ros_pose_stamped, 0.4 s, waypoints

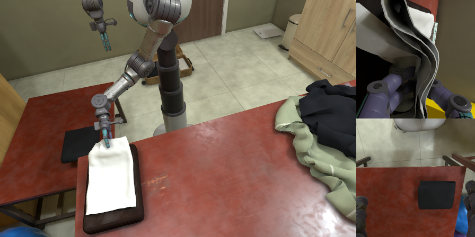R 253 -50 1040, 0 0 -100, 0 100 0, 83, tips 0 -50 96, 8 49 97, -8 49 97. L 332 382 866, 3 90 -43, 1 43 90, 1, tips 0 9 98, 8 -4 98, -8 -3 98. Camera 167 888 1472, -14 -66 -74, -95 29 -8
right_pose: {position: {x: 0.2530, y: -0.0500, z: 1.0402}, orientation: {x: -0.001, y: 1.000, z: 0.000, w: 0.000}}
right_gripper: {position: 0.0832}
right_thumb: {thumb_x: 0.0000, thumb_y: -0.0498, thumb_z: 0.0961}
right_index: {index_x: 0.0076, index_y: 0.0490, index_z: 0.0969}
right_middle: {middle_x: -0.0076, middle_y: 0.0490, middle_z: 0.0969}
left_pose: {position: {x: 0.3317, y: 0.3823, z: 0.8664}, orientation: {x: 0.014, y: 0.845, z: 0.534, w: 0.010}}
left_gripper: {position: 0.0006}
left_thumb: {thumb_x: 0.0000, thumb_y: 0.0086, thumb_z: 0.0978}
left_index: {index_x: 0.0076, index_y: -0.0040, index_z: 0.0980}
left_middle: {middle_x: -0.0076, middle_y: -0.0026, middle_z: 0.0978}

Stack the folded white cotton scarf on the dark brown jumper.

right_pose: {position: {x: 0.2531, y: -0.0500, z: 1.0405}, orientation: {x: -0.001, y: 1.000, z: 0.000, w: 0.000}}
left_pose: {position: {x: 0.3269, y: 0.3591, z: 0.8447}, orientation: {x: 0.000, y: 0.847, z: 0.532, w: 0.001}}
left_gripper: {position: 0.0000}
left_thumb: {thumb_x: 0.0000, thumb_y: -0.0172, thumb_z: 0.0811}
left_index: {index_x: 0.0076, index_y: 0.0157, index_z: 0.0864}
left_middle: {middle_x: -0.0076, middle_y: 0.0165, middle_z: 0.0863}
